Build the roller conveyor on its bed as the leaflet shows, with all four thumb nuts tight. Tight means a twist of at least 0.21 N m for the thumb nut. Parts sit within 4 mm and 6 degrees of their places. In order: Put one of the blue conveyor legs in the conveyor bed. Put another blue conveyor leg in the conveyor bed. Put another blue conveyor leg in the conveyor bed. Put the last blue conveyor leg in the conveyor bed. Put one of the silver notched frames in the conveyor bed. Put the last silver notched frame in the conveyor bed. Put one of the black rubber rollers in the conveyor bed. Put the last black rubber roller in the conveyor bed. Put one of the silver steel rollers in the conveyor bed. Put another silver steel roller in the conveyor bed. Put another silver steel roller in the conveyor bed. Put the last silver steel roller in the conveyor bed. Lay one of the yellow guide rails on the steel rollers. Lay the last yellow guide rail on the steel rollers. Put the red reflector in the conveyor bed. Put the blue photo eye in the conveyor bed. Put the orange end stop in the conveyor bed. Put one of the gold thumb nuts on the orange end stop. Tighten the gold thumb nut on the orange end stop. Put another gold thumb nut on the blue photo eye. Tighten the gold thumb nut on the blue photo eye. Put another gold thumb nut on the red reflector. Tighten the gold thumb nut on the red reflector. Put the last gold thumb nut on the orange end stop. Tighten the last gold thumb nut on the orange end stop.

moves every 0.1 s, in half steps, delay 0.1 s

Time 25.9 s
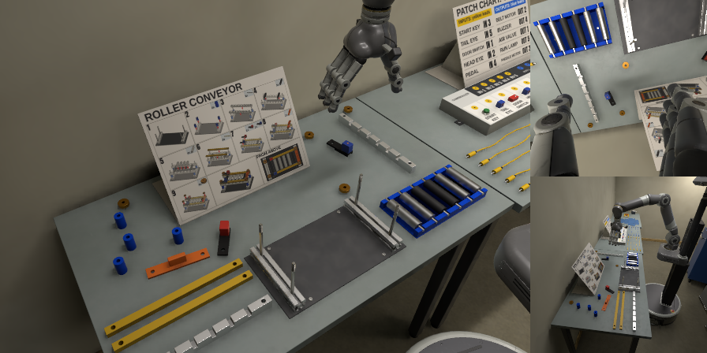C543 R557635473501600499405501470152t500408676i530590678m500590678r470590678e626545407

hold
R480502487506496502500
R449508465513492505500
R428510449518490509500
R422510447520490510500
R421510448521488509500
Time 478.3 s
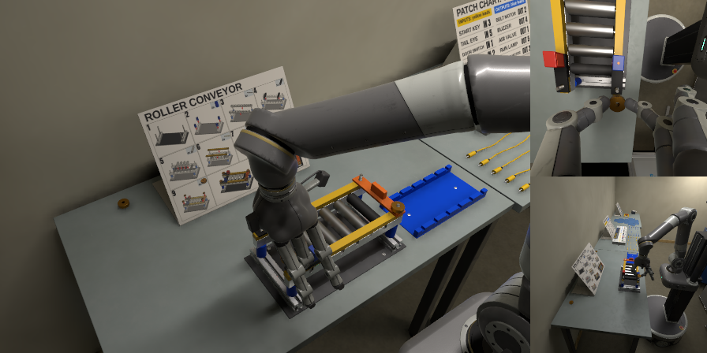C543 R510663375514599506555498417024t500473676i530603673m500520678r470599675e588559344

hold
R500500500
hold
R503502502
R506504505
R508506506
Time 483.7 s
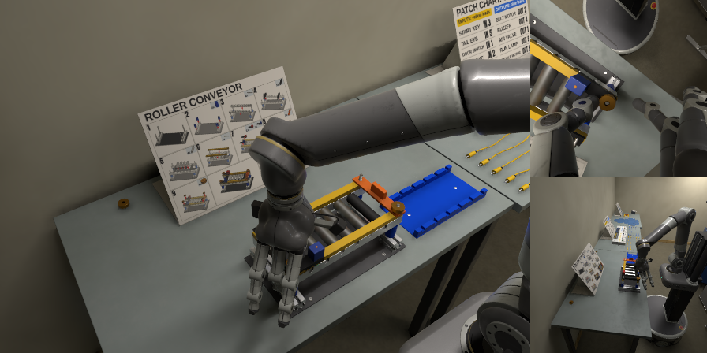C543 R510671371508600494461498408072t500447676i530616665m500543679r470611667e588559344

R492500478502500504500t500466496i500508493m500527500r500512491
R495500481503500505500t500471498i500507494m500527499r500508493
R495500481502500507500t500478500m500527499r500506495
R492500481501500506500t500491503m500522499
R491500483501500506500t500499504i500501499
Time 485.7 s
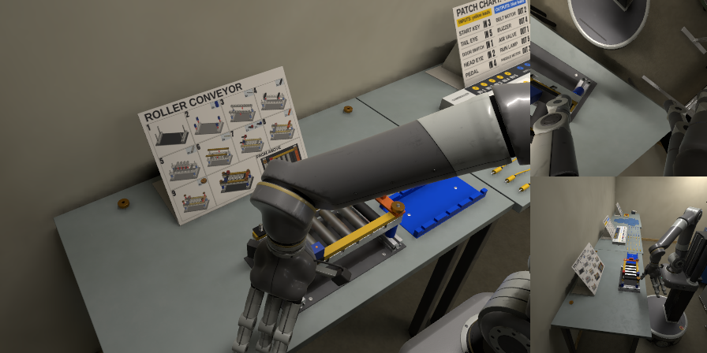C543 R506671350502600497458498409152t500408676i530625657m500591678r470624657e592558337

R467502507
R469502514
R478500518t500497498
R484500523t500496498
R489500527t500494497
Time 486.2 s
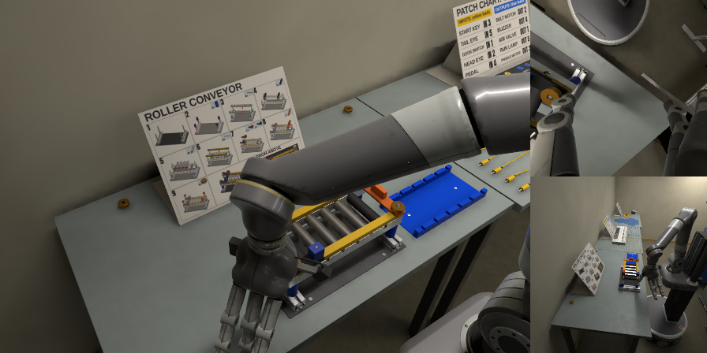C543 R499671353501600497461497408152t500414679i530625657m500591678r470624657e586559342

R497500530t500492496
R505500529t500490496
R515498527t500490496
R520500526t500490496
R525500520
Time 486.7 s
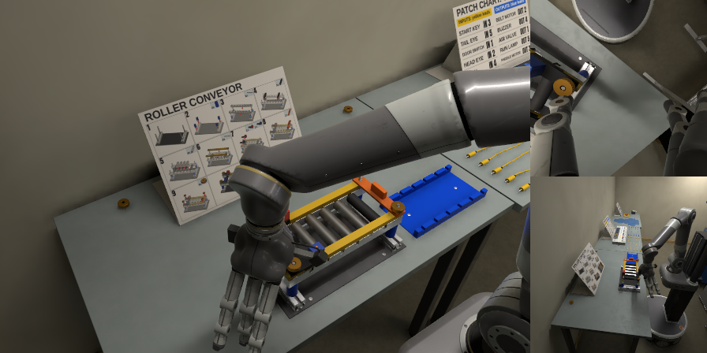C543 R499671360500600497462497407152t500406675i530625657m500591678r470624657e587559343

R527500511
R528498504
R527500498t500502501
R525500491t500504502
R521500486t500504502
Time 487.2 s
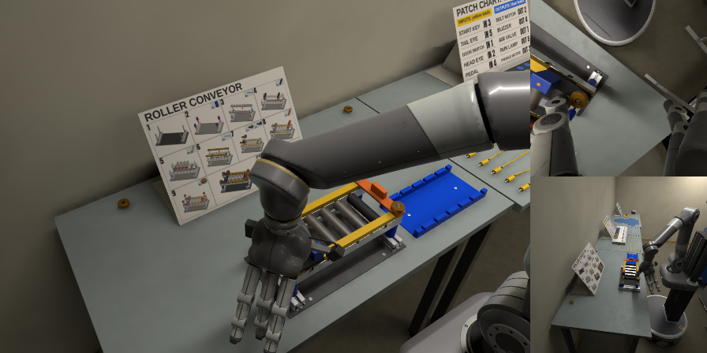C543 R507671361500600497461497408152t500403674i530625657m500591678r470624657e592558338

R516500480t500504501
R513502474t500504501
R504500472t500505502
R494500472
R487500472
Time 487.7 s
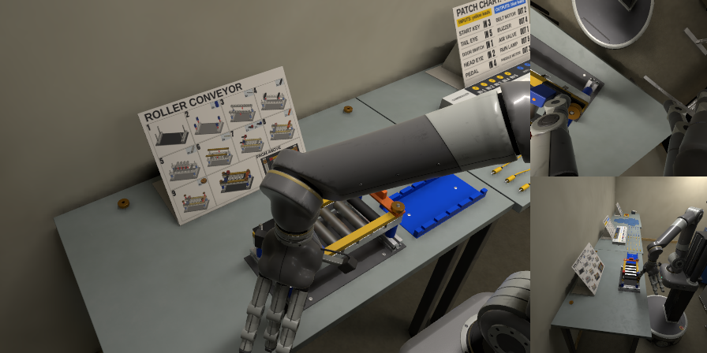C543 R509672354501600497461497408152t500405674i530625657m500591678r470624657e594558334

R481500475t500506503
R475500483t500506503
R472500491
R468500498
R467502507
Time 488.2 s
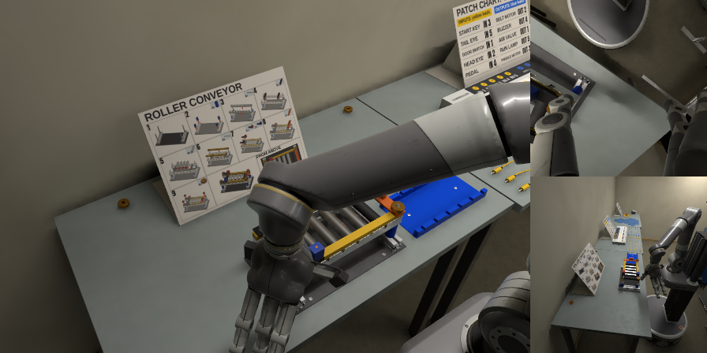C543 R504671349501600497459498409152t500411678i530625657m500591678r470624657e591559338

R472502513
R478500516t500497499
R484500520t500495498
R490500525
R499500530t500493496
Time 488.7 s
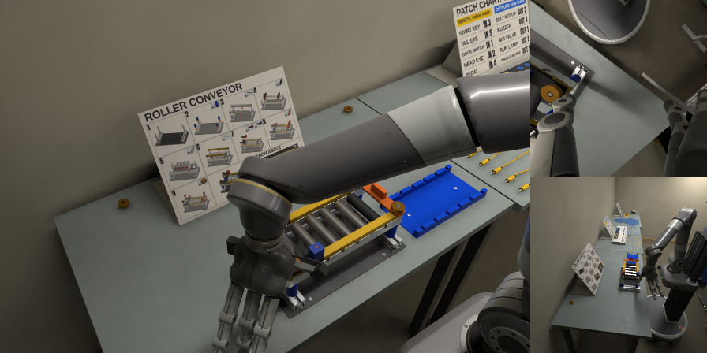C543 R498672354501600497461497408152t500414679i530625657m500591678r470624657e586560343

R507500531t500491496
R515500527t500490495
R521500524t500489495
R526500518t500490495
R529500512
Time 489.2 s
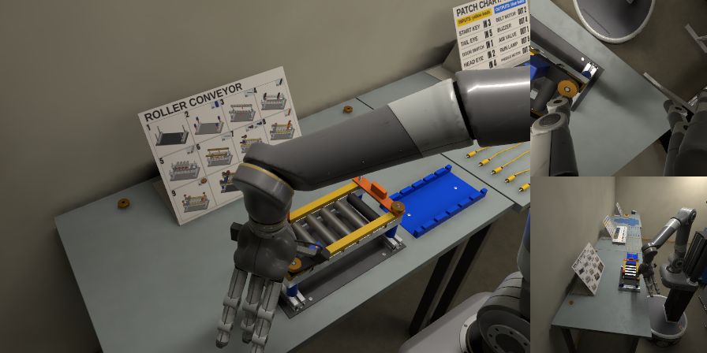C543 R501672361500600497463497407152t500404674i530625657m500591678r470624657e587559343

R530498511t500497499
R528498509t500503501
R518500506t500505503
Rt500505503
Rt500503502
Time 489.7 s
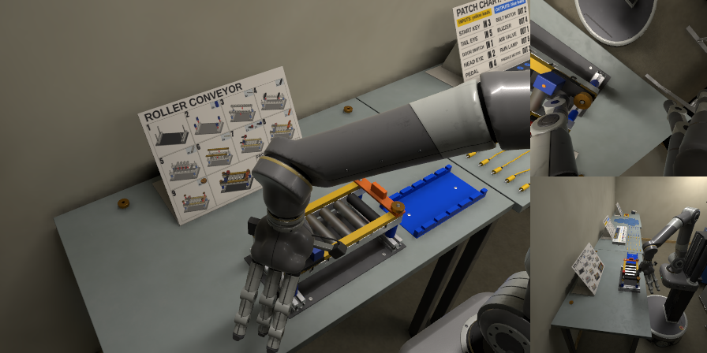C543 R506672363501600497461497408152t500405675i530625657m500591678r470624657e591559339

hold
R502498497
R511500489t500501500
R517500478
R515500471
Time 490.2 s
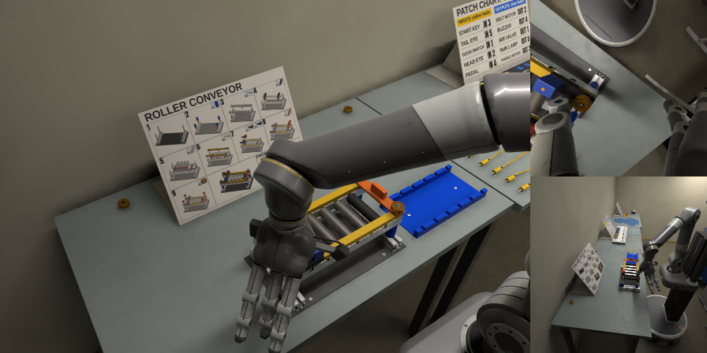C543 R508672360501600497461497408152t500407676i530625657m500591678r470624657e593558337

R508500471
R499500472
R497500472t500502501
R493500474t500503502
R484500478t500504502
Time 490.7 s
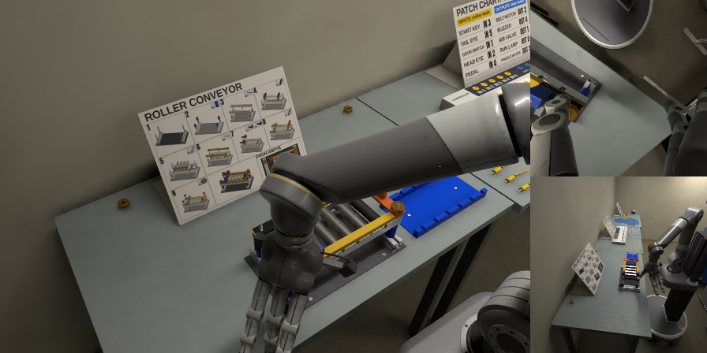C543 R509672353501600497460498408152t500405675i530625657m500591678r470624657e595558334

R477500484t500505502
R475500490
R471500498
R468500505
R469502514t500499500
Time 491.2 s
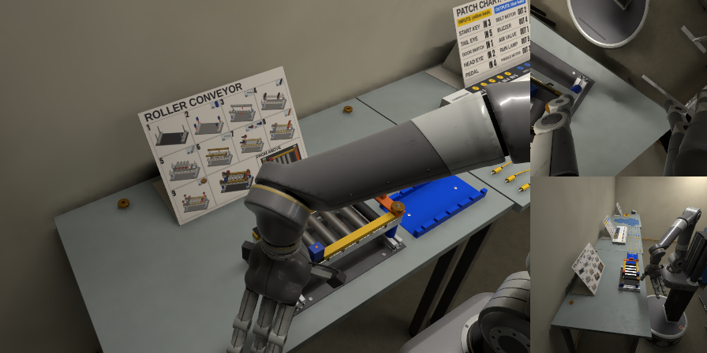C543 R503671350501600497460498409152t500411677i530625657m500591678r470624657e590559338

R477502520t500497499
R484502523
R489500527t500494497
R495500532t500492496
R503502535t500489495
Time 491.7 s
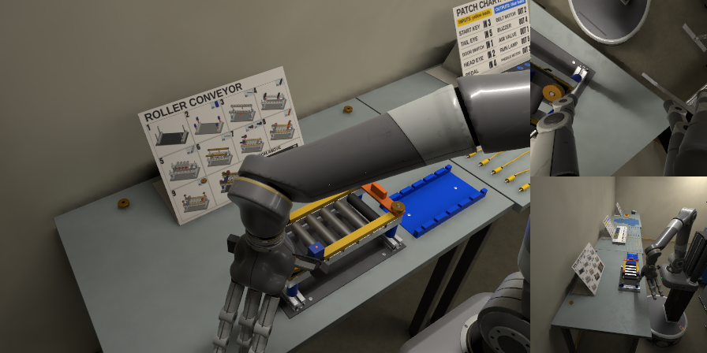C543 R498672355501600497461497408152t500416679i530625657m500591678r470624657e586559343

R513502533t500487495
R520502526t500486494
R525502520t500488495
R529500515t500492496
R528500507
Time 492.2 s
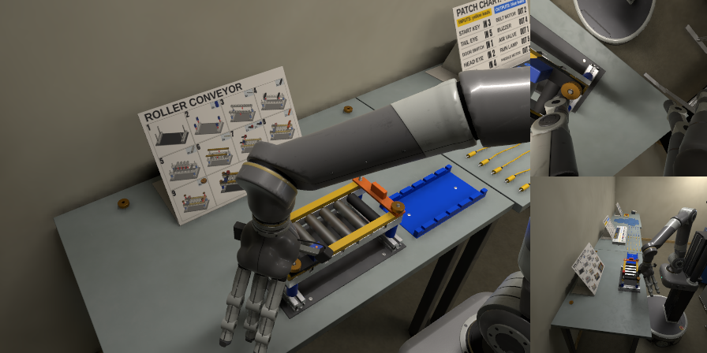C543 R502672361501600497462497408152t500401673i530625657m500591678r470624657e588559342

R527500498t500503501
R525500491t500506503
R523500487t500506503
R518500481
R511500476t500504502
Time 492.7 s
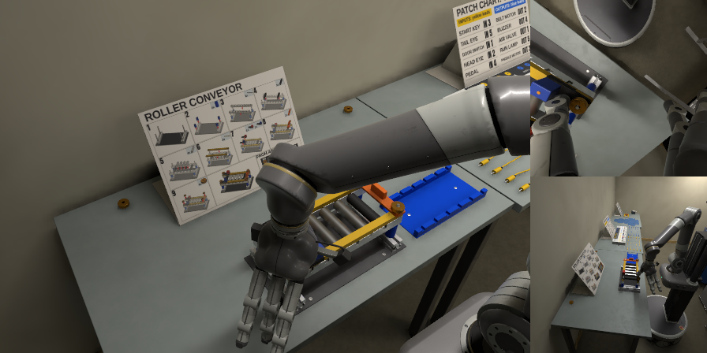C543 R509672358500600497461497408152t500404675i530625657m500591678r470624657e593558336

R504500475t500504502
R497500475t500505502
R490500474t500505502
R484498475
R478498483t500505502
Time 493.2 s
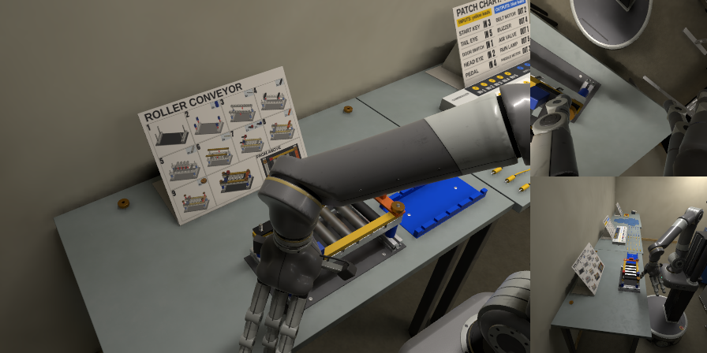C543 R508672352501600497460498408152t500407676i530625657m500591678r470624657e594558335

R473498489
R470498497
R466500504t500501501
R472502513t500498500
R478502518t500497499
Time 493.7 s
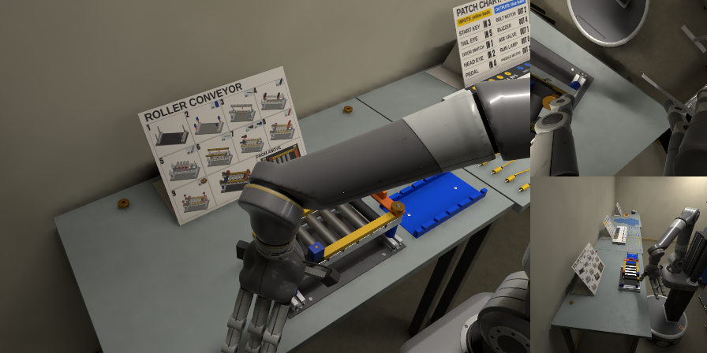C543 R501672351501600497460497408152t500412678i530625657m500591678r470624657e588559340

R483498522t500495498e487502526
R489498527t500494497
R497500530t500492496
R505502529t500489495
R513502528t500488494
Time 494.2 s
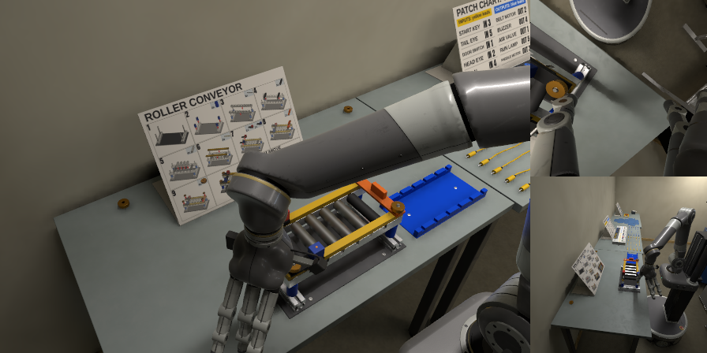C543 R498672356500600497462497407152t500414679i530625657m500591678r470624657e586560345

R522502527t500487494
R527498521t500488494
R529498512
R529500505t500496498
R526500503t500503502
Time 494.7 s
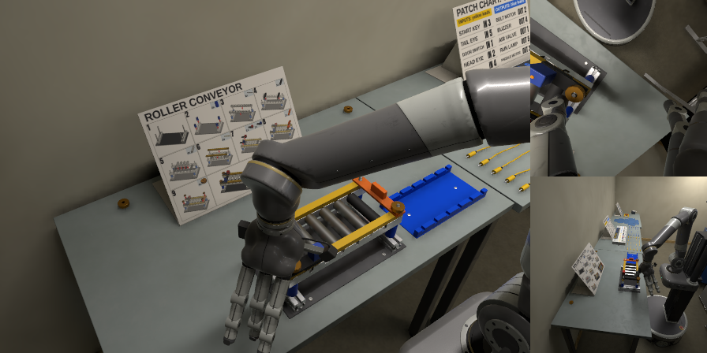C543 R504672361501600497462497408152t500401672i530625657m500591678r470624657e590559341

R517500501t500506503
Rt500506503
Rt500504502
hold
R501500498
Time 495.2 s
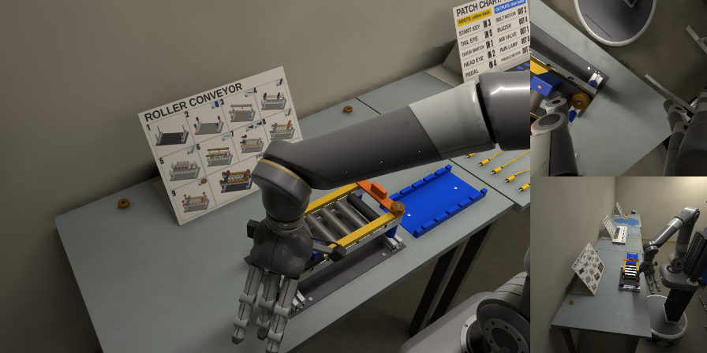C543 R506672361501600497461497408152t500406675i530625657m500591678r470624657e591558339

R509500492t500502501
R517500485
R517500478
R510500477
R503500474t500503502
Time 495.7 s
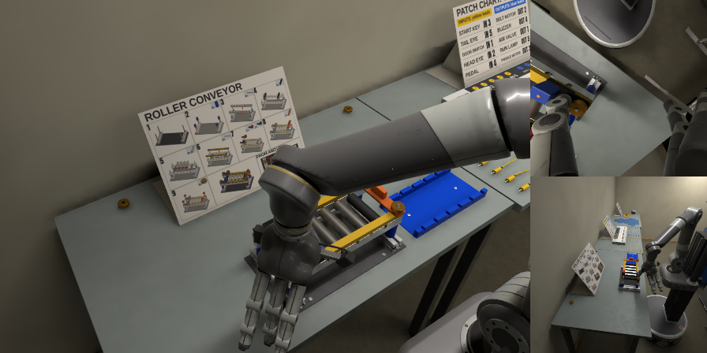C543 R509672357501600497461497408152t500406675i530625657m500591678r470624657e594558335

R497500472
R490500474t500505502
R483500479
R477500484t500505502
R473500489t500504502
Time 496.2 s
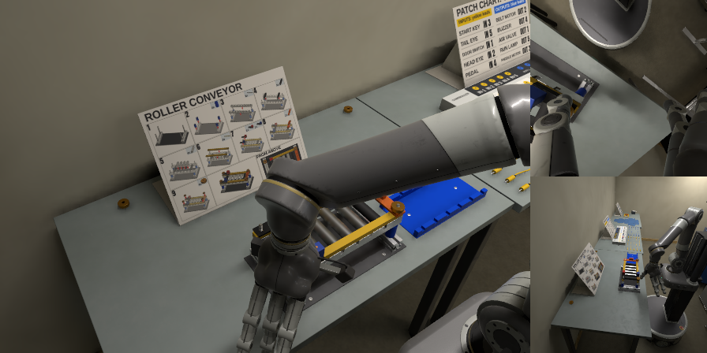C543 R507672351501600497460498408152t500408676i530625657m500591678r470624657e593558335

R470500499t500502501
R467500507
R470502515t500498499
R478502518t500496498
R484500520t500494498
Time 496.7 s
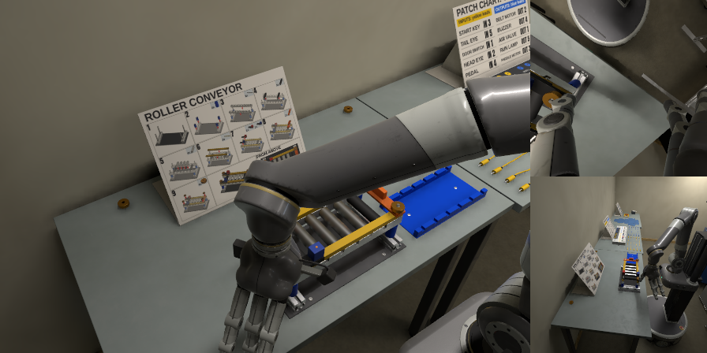C543 R500672352501600497460497408152t500414679i530625657m500591678r470624657e588559342

R489500527t500492497
R495500532t500490496
R503500532t500488494
R512500530t500486493
R520500526t500486493
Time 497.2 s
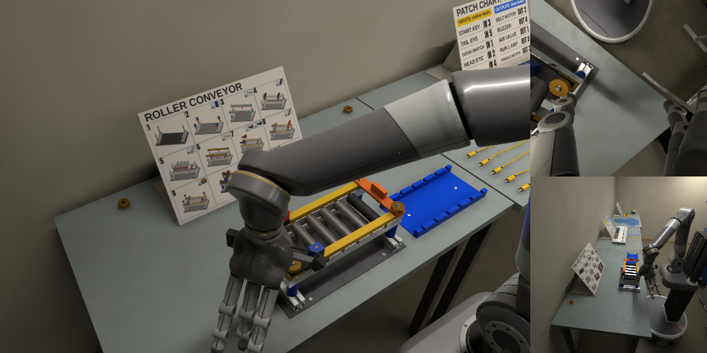C543 R498672358500600496463497407152t500412678i530625657m500591678r470624657e586560345

R527498521t500487494
R530498513
R528500507t500497499
R526500500t500505502
R525500491t500507504
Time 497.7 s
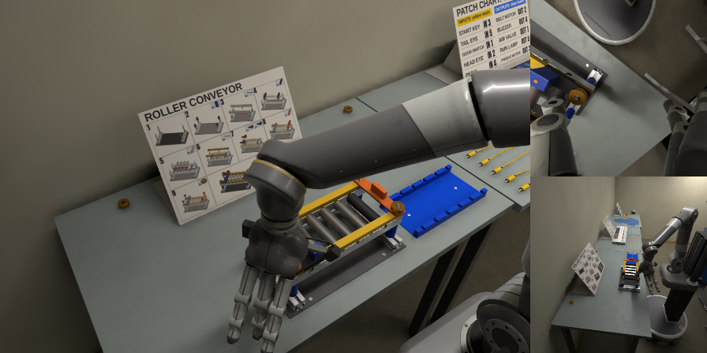C543 R505672361500600497461497408152t500400672i530625657m500591678r470624657e591558340

R522500484t500507503
R516500482t500504502
R510498477
R503498474t500503501
R497500472t500504502
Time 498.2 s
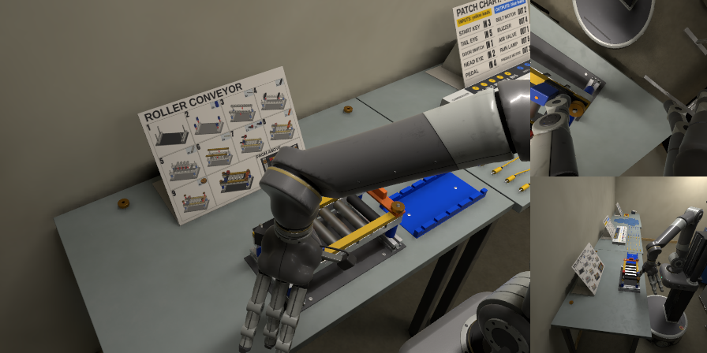C543 R509671356501600497461497408152t500405675i530625657m500591678r470624657e594558334

R490502474
R483502476
R478502483t500506503
R473502489
R471502498t500505502
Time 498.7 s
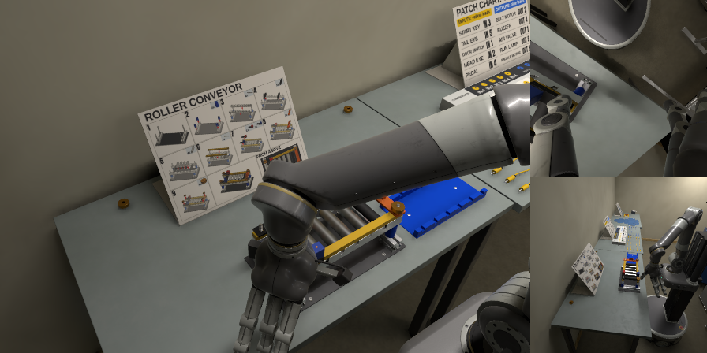C543 R506672350502600497459498409152t500408676i530625657m500591678r470624657e592558336

R467502507t500503501
R468502515
R475500519t500498499
R483498522t500496498
R489500527t500494498
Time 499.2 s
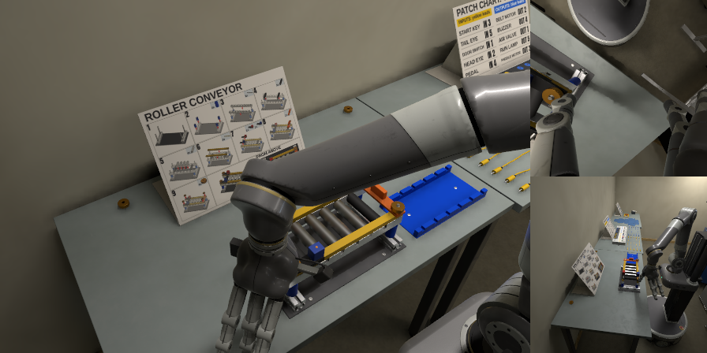C543 R499672353501600497461497408152t500414679i530625657m500591678r470624657e587559344

R497500530t500492497
R505500532t500489496
R513500533t500486494
R519502530t500484493
R527502524t500484492
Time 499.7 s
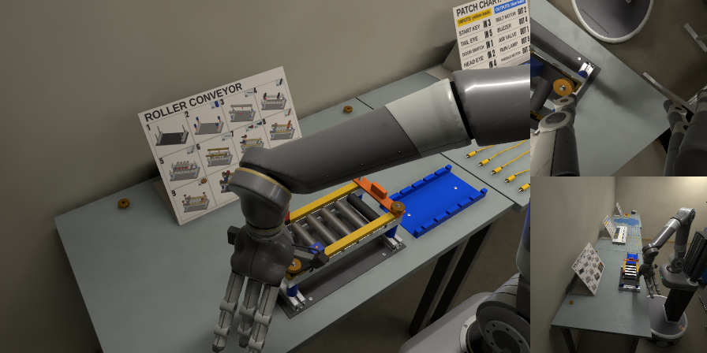C543 R499672359500600497463497407152t500413678i530625657m500591678r470624657e587559345

R533502516t500485492
R533500510
R528500509t500502501
R518500506t500506504
Rt500507504
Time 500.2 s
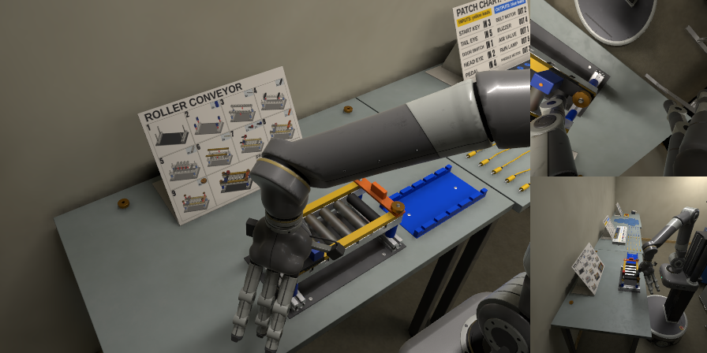C543 R507672363500600497461497408152t500402673i530625657m500591678r470624657e591558340

hold
R500500500
R504498498
R511500489
R516502480
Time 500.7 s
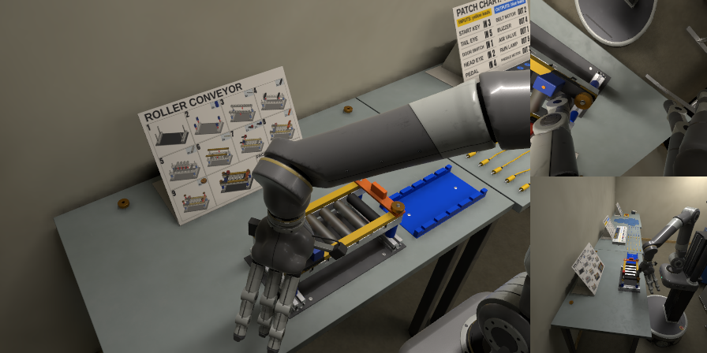C543 R508672362501600497461497408152t500406675i530625657m500591678r470624657e592558338

R513500474
R507500472
R501500473
R497500472t500502501
R488500473
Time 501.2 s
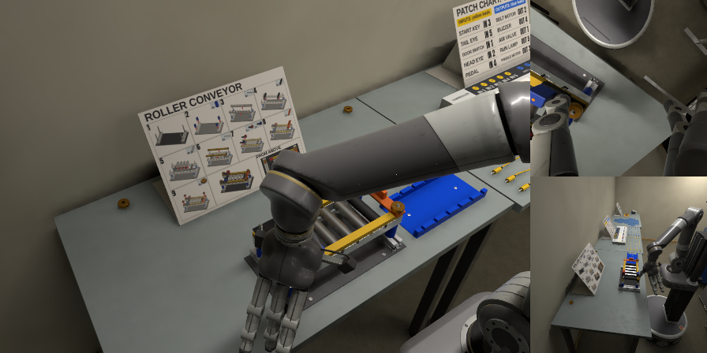C543 R509672354501600497461497408152t500404674i530625657m500591678r470624657e594558334

R482500478t500504502
R475500483t500506502
R471500488t500506503
R470500497t500505502
R468500505t500503502
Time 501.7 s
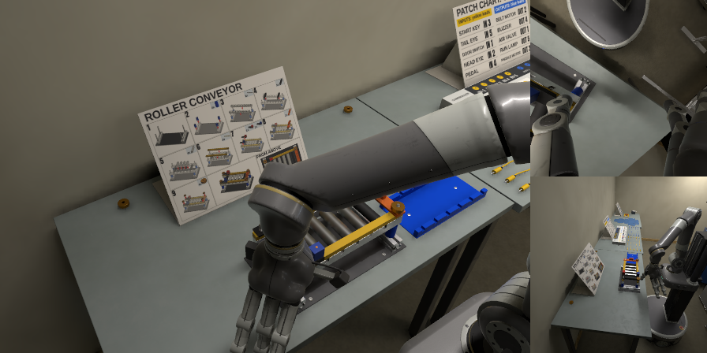C543 R505672350502600496457498410152t500406675i530625657m500591678r470624657e591558338

R463498514
R459498524t500505502
R460498532
R462500539
R466502547
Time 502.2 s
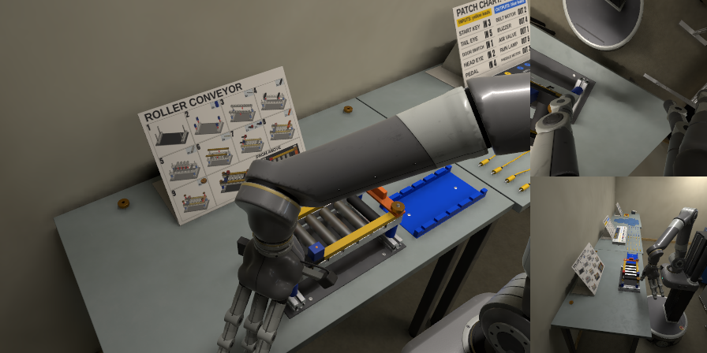C543 R502672351504600496449498414152t500414678i530625657m500591678r470624657e587559343

R472504552t500495498
R478506557t500491496
R483508558t500485494
R490510558t500479492
R496512558t500472490
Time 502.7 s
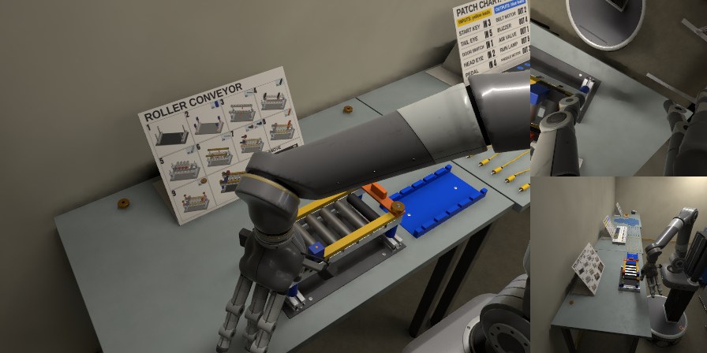C543 R504670355505600497449500414136t500431683i530625657m500591678r470624657e588559342

R504514556t500464487
R511518557t500456483
R506518553t500448479
R500516548t500443475
Rt500439473
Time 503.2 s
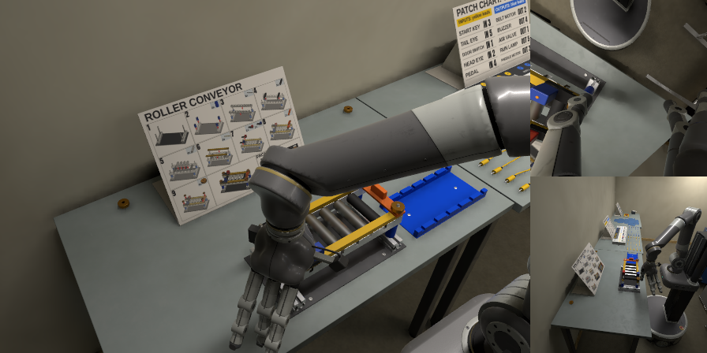C543 R507671357503600497455499411128t500440685i530625657m500591678r470624657e591558338

Rt500436470
R493514548t500435469
R493514538
R496514525
R496512515
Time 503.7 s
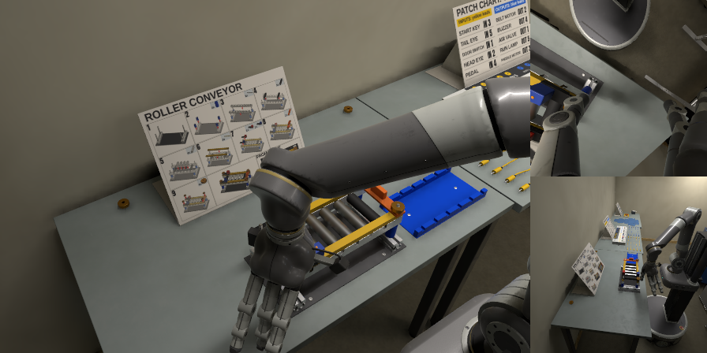C543 R507671355503600496456498410138t500430682i530625657m500591678r470624657e592558338

R495508509t500444469
R493500502
R491496495t500462475
R494498472t500497499
R497498468t500505505
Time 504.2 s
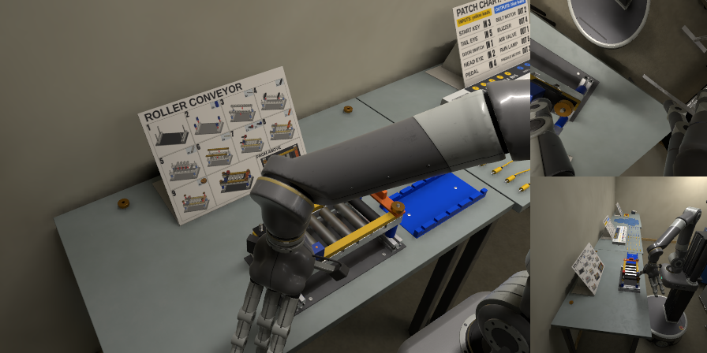C543 R506672351501600496460497409152t500378656i530625657m500591678r470624657e592558336

R500498480t500521515
R499500494t500523515
Rt500520511
Rt500516508
R500502500t500516508
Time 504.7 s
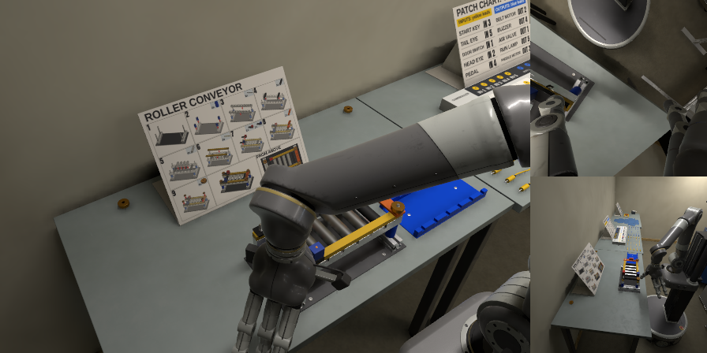C543 R506671349501600498461498408152t500398671i530625657m500591678r470624657e593558335

R501494496t500516507
R501482493t500512506m500495500
R499472494t500504502m500487500
R500468503497498500500t500498499m500488500
R505480517497486500500t500497499m500489500
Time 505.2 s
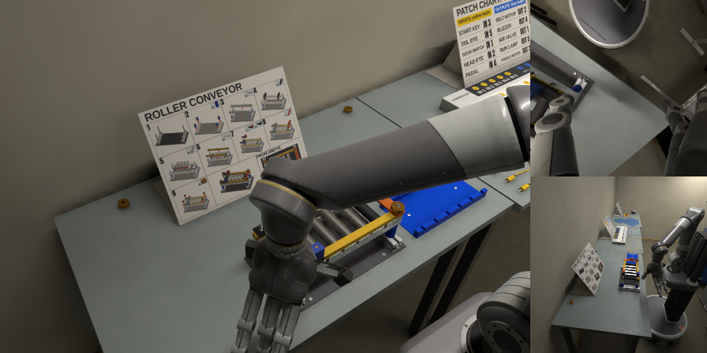C543 R506666348501600497462497408146t500409677i530625657m500579678r470624657e595558332

R506492528500472500500m500488500
R506498535500466500500m500488500
R507498536500466500500m500489500
R508498535500468500500m500488500
R508498532500468500500m500488500
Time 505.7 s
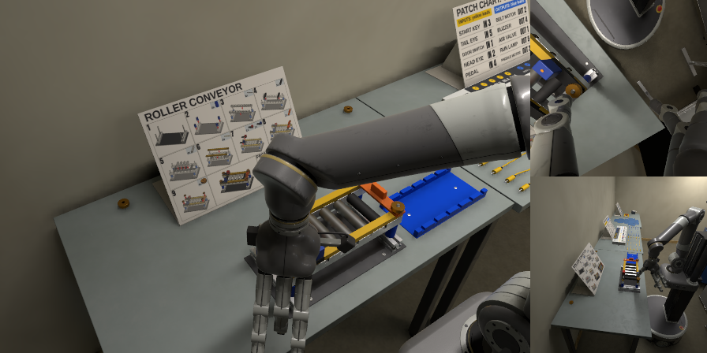C543 R508664357501600497491497400132t500407676i530625657m500562678r470624657e595558333

R507500533500466500500m500488500
R506500535500466500500m500488500
R509502537500464500500m500488500
R509504540502460501500m500488500
R509504543502460501500m500488500
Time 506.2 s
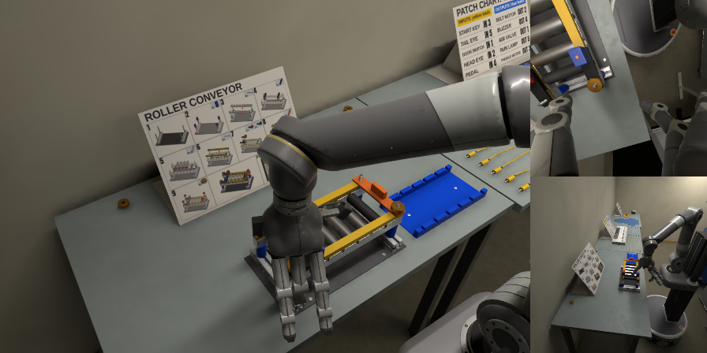C543 R510665367502600497527497404113t500407676i530625657m500543678r470624657e594558336

R508504545501460498500m500488500
R509506543501458498500t500509503i500498502m500490498r500498502
R509508540500462500500t500503500i500501500m500497500r500501500
R507508523502478501500t500510499m500499500
R502510507
